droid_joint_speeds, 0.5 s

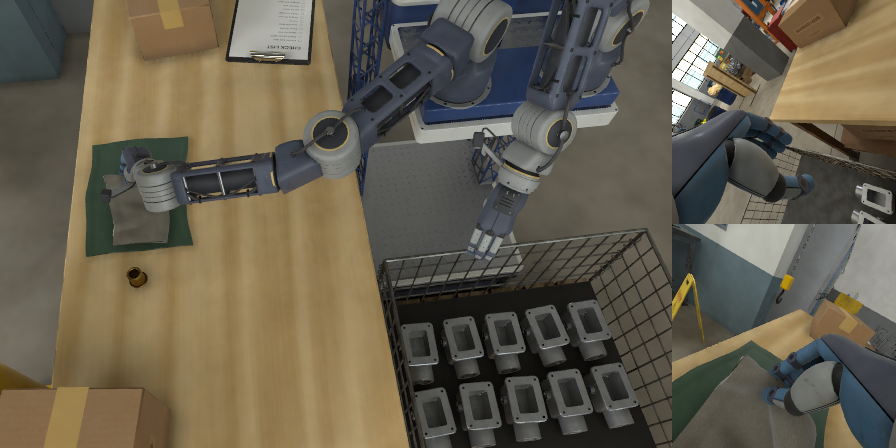R joints 50 103 -92 43 45 58 107, 286 -851 87, -18 -45 -88, -96 -10 25, 2, tips 12 27 104, 20 41 105, 3 42 106, -10 38 102. L joints -61 28 -26 121 -40 -12 49, 601 -200 230, 7 -5 -100, -81 57 -9, 41, tips 13 -12 104, 17 -66 105, 3 -66 105, -10 -66 102. Torso joints 667. Camera 993 -529 1049, -48 9 -87, 14 99 3

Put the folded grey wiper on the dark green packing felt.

[0.16, 0.15, -0.01, -0.03, -0.03, -0.21, 0.14, 1.00, 0.000, 0.000, 0.000, 0.000, 0.000, 0.000, 0.000, 0.000, 0.000, 0.000, 0.000, 0.000, 0.00, 0.00, 0.00, 0.00, 0.00, 0.00, 0.00, 0.50, 0.000, 0.000, 0.000, 0.000, 0.000, 0.000, 0.000, 0.000, 0.000, 0.000, 0.000, 0.000, 0.000]
